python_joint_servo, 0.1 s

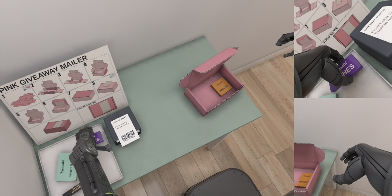R joints 63 83 -72 109 90 -28 41, 529 -305 1002, 14 60 -79, 99 -12 8, 43, tips 13 11 105, 18 66 106, 3 67 106, -10 67 102, -23 68 92. L joints 79 64 -112 59 123 -25 -29, 574 510 831, 0 0 -100, -99 11 0, 39, tips 13 -13 104, 17 -64 105, 3 -64 105, -11 -63 102, -23 -60 92. Torso joints 728. Base. Camera 270 408 1738, 37 -18 -91, -44 -90 0
right.servo_j([1.098, 1.445, -1.256, 1.906, 1.571, -0.489, 0.719])
right.gripper.move(0.043)
right.move_thumb(0.013, 0.011, 0.105)
right.move_index(0.018, 0.066, 0.106)
right.move_middle(0.003, 0.067, 0.106)
right.move_ring(-0.010, 0.067, 0.102)
right.move_little(-0.023, 0.068, 0.092)
left.servo_j([1.383, 1.110, -1.960, 1.030, 2.142, -0.439, -0.500])
left.gripper.move(0.039)
left.move_thumb(0.013, -0.013, 0.104)
left.move_index(0.017, -0.064, 0.105)
left.move_middle(0.003, -0.064, 0.105)
left.move_ring(-0.011, -0.063, 0.102)
left.move_little(-0.023, -0.060, 0.092)
torso.move(0.728)
base.move(0.000, 0.000, 0.000)

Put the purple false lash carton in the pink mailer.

right.move_middle(0.003, 0.067, 0.105)
left.servo_j([1.583, 1.190, -2.013, 1.160, 1.968, -0.549, -0.325])
left.gripper.move(0.024)
left.move_thumb(0.014, -0.034, 0.100)
left.move_index(0.017, -0.052, 0.102)
left.move_middle(0.003, -0.057, 0.103)
left.move_ring(-0.011, -0.062, 0.101)
